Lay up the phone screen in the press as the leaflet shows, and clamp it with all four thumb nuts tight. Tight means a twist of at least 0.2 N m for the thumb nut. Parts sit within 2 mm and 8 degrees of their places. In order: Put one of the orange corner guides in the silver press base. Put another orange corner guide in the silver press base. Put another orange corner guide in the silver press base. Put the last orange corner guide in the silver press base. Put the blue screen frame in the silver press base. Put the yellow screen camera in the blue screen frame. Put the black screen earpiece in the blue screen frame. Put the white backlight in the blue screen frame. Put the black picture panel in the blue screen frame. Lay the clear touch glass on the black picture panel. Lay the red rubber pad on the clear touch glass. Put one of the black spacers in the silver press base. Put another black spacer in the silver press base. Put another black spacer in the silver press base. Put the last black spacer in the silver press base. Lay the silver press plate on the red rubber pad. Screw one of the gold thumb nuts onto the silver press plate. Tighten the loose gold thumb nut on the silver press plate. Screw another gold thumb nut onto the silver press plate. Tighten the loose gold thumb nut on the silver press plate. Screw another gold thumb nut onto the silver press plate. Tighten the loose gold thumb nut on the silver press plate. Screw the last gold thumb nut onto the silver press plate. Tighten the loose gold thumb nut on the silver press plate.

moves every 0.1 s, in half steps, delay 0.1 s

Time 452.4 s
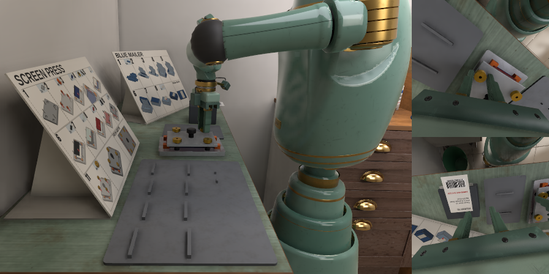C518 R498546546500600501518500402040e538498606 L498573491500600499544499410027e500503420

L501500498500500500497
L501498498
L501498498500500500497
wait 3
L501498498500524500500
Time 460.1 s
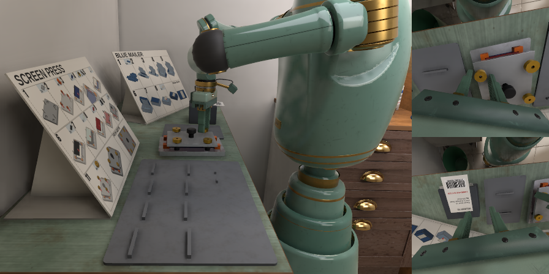C518 R498546546500600501518500402040e538498606 L498573491500600500467500405036e501507419

hold
hold
hold
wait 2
L500498500500524500500e503512499
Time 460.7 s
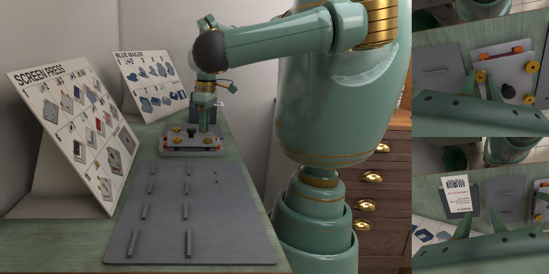C518 R498546546500600501518500402040e538498606 L498573491500600500468500405024e501508419

L500498500500552500500
L498498499500576500500
L498498499500594500500
L498498499500602500500
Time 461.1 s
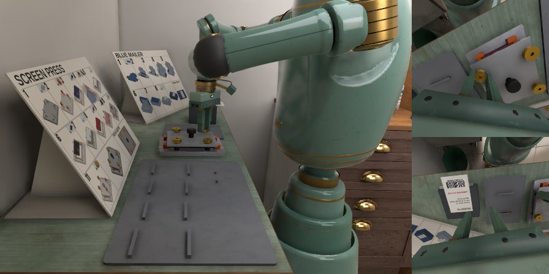C518 R498546546500600501518500402040e538498606 L498573491500600500437500422024e502510419

L499498497500604500500
L499498497500602500500e508524498
L499498497500604500500
L499498497500604500500
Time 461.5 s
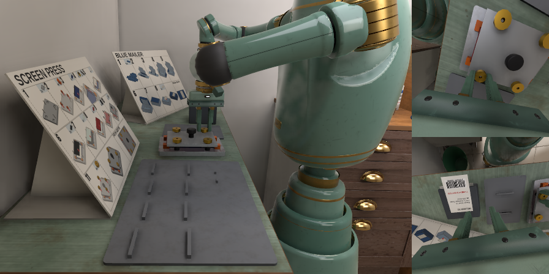C518 R498546546500600500518500402040e538498606 L499573491500600500401500489024e503515419

L498498499500604500500
L498498499500604500500
L498498499500602500500e510522500
L497498498500602500500
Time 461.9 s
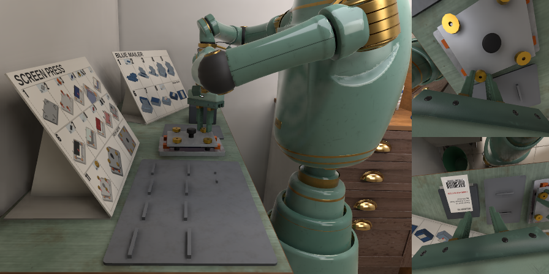C518 R498546546500600501518500402040e538498606 L499573491500600500422500563024e505518419

L497498498500604500500
L498498499502604501500
L498498499502604501500
L498498499502604501500e511522502
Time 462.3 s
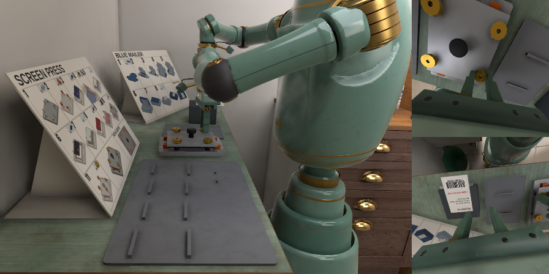C518 R498546546500600501518500402040e538498606 L499573491501600500489500599024e507523419

L498498499502600501500e512524503
L497498501502584501500e509518501
L497498501502562501500e506510502
L497498501502536501500e504506501
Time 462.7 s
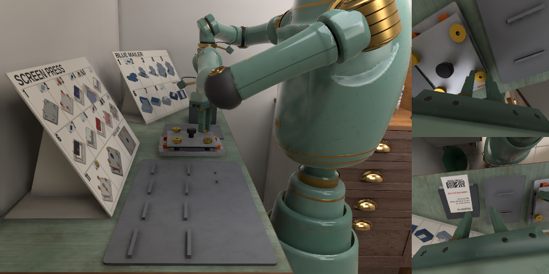C518 R498546546500600501518500402040e538498606 L499573490501600500557500582024e509527419

Le502502501
hold
hold
L497498501500512500500
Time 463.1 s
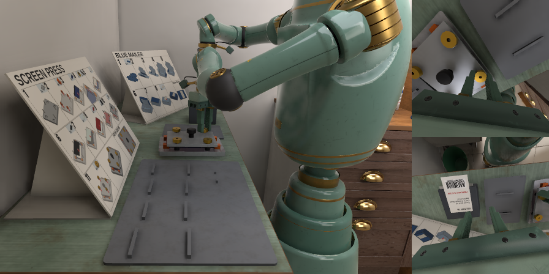C518 R498546546500600501518501402040e538498606 L499573490501600500569500572024e509527419

L497498501500520500500
L497498501500524500500
L500498500502524501500
L499498502501520503500
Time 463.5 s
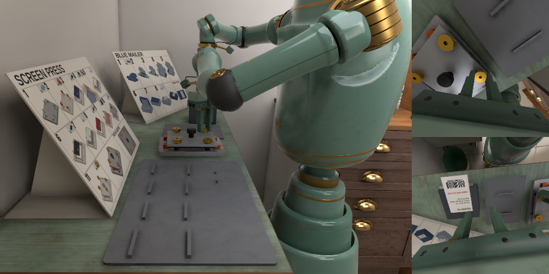C518 R498546546500600501518501402040e538498606 L499573491501600500576499565024e509528420

L499498502499516502500
hold
hold
L499498502502504501515
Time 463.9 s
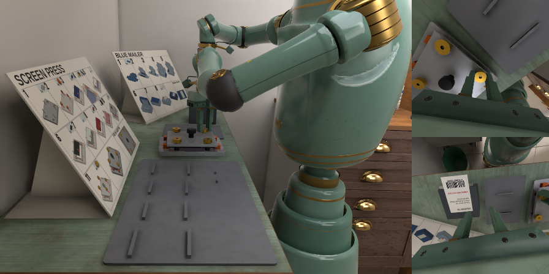C518 R498546546500600501518501402040e538498606 L499573491501600499582500557024e509528420

L499498502502504501513
hold
hold
hold
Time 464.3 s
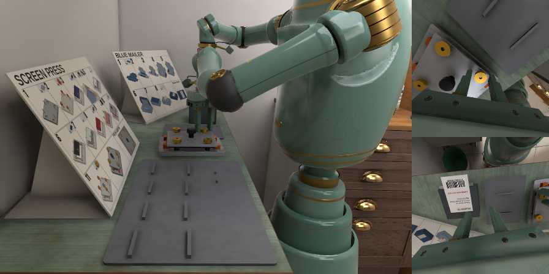C518 R498546546500600501518500402040e538498606 L498573491500600500583500556037e509528420

hold
L500492500
L500482500
L491476499500494500500
L481474497500486500500
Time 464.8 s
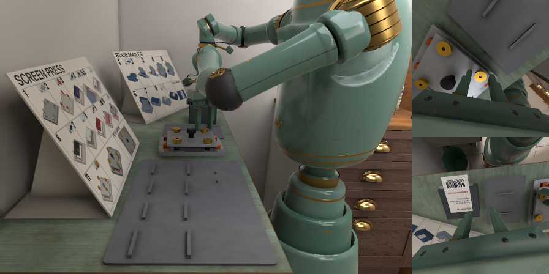C518 R498546546500600501518500402040e538498606 L498571491500600500583500556037e509527420

L467482495500478500500
L456492494500470500500
L450500495500466500500
L447500496500466500500e498496511
